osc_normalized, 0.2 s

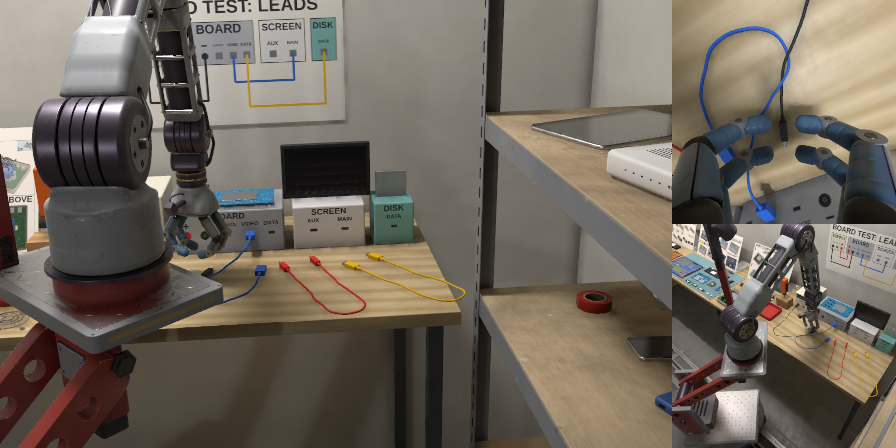R 578 297 857, 0 0 -100, -38 93 0, 23, tips 19 -20 131, 18 19 131, -18 20 131, -18 -19 131. Base. Camera -304 -957 1437, 68 66 -33, 69 -72 -3

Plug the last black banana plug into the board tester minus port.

[0.001, -0.008, -0.143, 0.001, -0.001, 0.055, 0.64, 0.000, 0.000, 0.000, 0.000, 0.000, 0.000, 0.000, 0.000, 0.000, 0.000, 0.000, 0.000, 0.000, 0.000, 0.000]
